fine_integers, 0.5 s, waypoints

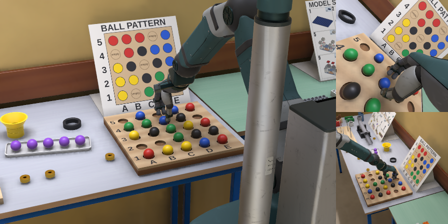R 673 -12 815, 2 0 -100, 100 -5 2, 35, tips 15 22 124, 24 72 126, 6 72 125. Base. Camera -686 645 1570, 80 -40 -44, -44 -90 1
67257,-1197,81506,22624,21586,256,3538,1525,2160,12420,2381,7163,12560,593,7233,12537,0,0,0

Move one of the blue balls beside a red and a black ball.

67270,-1203,80207,22618,21606,273,2025,1527,2674,12420,2388,6309,12571,591,6278,12538,-11,0,3
